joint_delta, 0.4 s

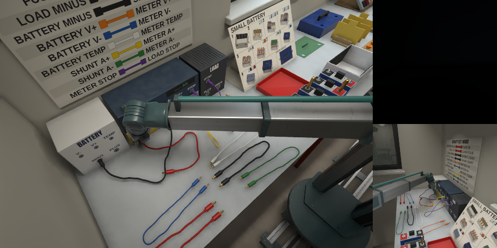R joints 44 87 224 224 -14 -72 47, 701 -714 47, 2 -35 -94, -100 -2 -2, 25. Torso joints 680. Base. Camera 789 -235 700, -33 -51 -80, -79 61 -6

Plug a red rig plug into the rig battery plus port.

R494516492492500489485500 B500500500
